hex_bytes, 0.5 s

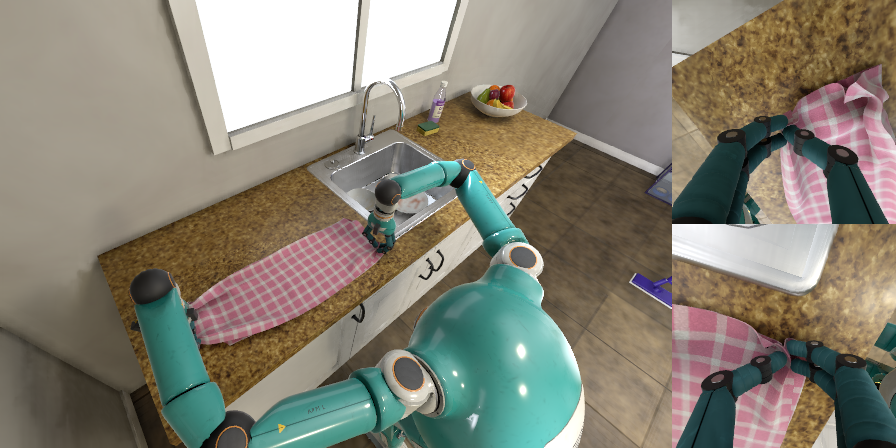R 174 795 624, 2 100 -2, 85 -3 -52, 1, tips 0 -6 138, 12 10 142, -12 14 142. L -311 749 284, 1 100 -3, -21 3 98, 0, tips 0 7 145, 12 -4 146, -12 -3 146. Camera 1722, 4 74 67, 100 -5 0

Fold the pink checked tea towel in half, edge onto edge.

800800800800800800A8980067688080092986280090A853800800800800800800FF6800800800800800800800800800
